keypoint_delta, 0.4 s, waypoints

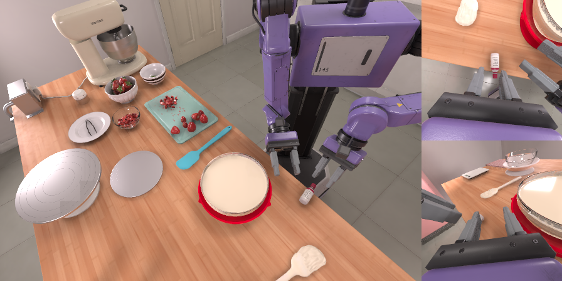R 175 608 349, 2 31 -95, -100 0 -2, 50. L 274 603 317, -33 89 -31, -62 4 78, 35. Camera 1593, -8 78 62, 100 10 0

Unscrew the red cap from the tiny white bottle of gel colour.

R500500500500500500500500500 L529558540448443445453442449
